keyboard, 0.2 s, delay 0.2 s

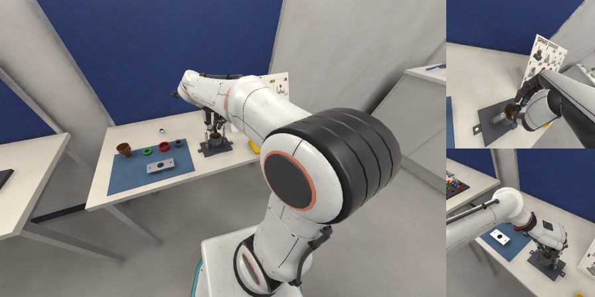R -41 456 588, 0 100 0, 49 -1 87, 24, tips 21 44 177, 34 89 178, 9 89 178, -14 57 94, -30 55 85. Camera 592, 0 72 70, 100 0 0

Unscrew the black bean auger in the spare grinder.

> f1 x11 thumb 0 1 0 index 0 -2 0 middle 0 -3 0
